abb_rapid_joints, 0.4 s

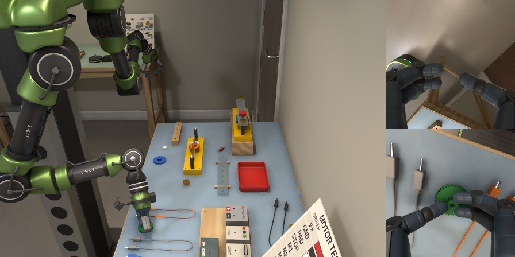R joints -22 -38 129 -40 -92 -91, 240 -232 9, 0 -1 -100, -37 93 -1, 7, tips 0 -12 129, 12 12 131, -12 12 131. L joints 95 23 94 35 -95 127, 100 759 142, 0 0 -100, 85 53 0, 22, tips 0 20 130, 12 -19 130, -12 -19 131. Torso joints 596. Base. Camera 499 -1005 851, -9 85 -51, 100 7 -5
T_ROB_R: MoveAbsJ [-22.1,-37.5,129.5,-40.3,-91.8,-91.3], vmax, fine, tool0;
T_ROB_R: g_MoveTo 6.7;
T_ROB_R: Set_thumb [0.0,-12.1,128.7];
T_ROB_R: Set_index [11.5,11.7,130.7];
T_ROB_R: Set_middle [-11.5,11.8,130.9];
T_ROB_L: MoveAbsJ [94.7,22.5,94.0,35.0,-94.6,127.1], vmax, fine, tool0;
T_ROB_L: g_MoveTo 21.9;
T_ROB_L: Set_thumb [0.0,20.2,129.6];
T_ROB_L: Set_index [11.5,-18.6,130.2];
T_ROB_L: Set_middle [-11.5,-19.0,130.6];
Set_torso [596.4];
Set_base [0.0,0.0,0.0];

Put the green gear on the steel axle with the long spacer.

T_ROB_R: MoveAbsJ [-22.2,-37.7,132.5,-40.4,-94.0,-93.0], vmax, fine, tool0;
T_ROB_R: g_MoveTo 0.0;
T_ROB_R: Set_thumb [0.0,-9.7,127.5];
T_ROB_R: Set_index [11.5,8.5,129.3];
T_ROB_R: Set_middle [-11.5,8.8,129.4];
T_ROB_L: MoveAbsJ [94.7,22.6,93.9,35.0,-94.6,127.1], vmax, fine, tool0;
T_ROB_L: g_MoveTo 22.2;
T_ROB_L: Set_thumb [0.0,20.3,129.5];
T_ROB_L: Set_index [11.5,-18.7,130.2];
T_ROB_L: Set_middle [-11.5,-19.1,130.5];
